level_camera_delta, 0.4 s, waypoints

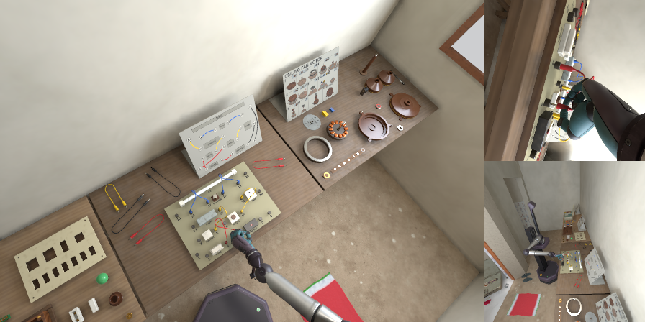R 114 1262 199, 14 48 86, -98 -3 18, 0, tips 17 35 106, 19 55 108, 7 45 63, -10 43 56, -22 42 51. Base. Camera 1323, 8 91 40, 100 -9 0

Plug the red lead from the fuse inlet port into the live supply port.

R500506500498501500499t502513493i503488492m500500500r500500500l500500500 B500500500
